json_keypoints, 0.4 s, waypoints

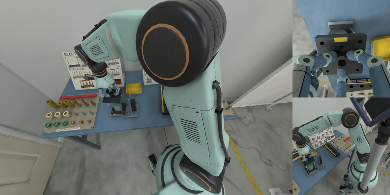R 443 224 1071, 0 -2 -100, 51 -86 2, 24, tips 0 -18 146, 17 10 147, -20 12 147. Base. Head -24 54. Camera 39 181 1520, 53 -24 -81, -41 -91 0
{"arm": {"points": [442.9, 226.4, 1191.3, 431.8, 242.9, 1070.9, 454.3, 204.8, 1071.7], "thumb": [0.0, -17.8, 145.6], "index": [17.2, 10.0, 146.6], "middle": [-19.5, 11.8, 146.6]}, "base": [0.0, 0.0, 0.000], "head": [-0.419, 0.948]}

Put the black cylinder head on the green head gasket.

{"arm": {"points": [443.0, 225.7, 1183.8, 435.7, 235.9, 1063.5, 450.6, 210.5, 1064.1], "thumb": [-2.0, 3.2, 134.7], "index": [-17.7, -3.3, 123.5], "middle": [17.6, -7.2, 119.5]}}
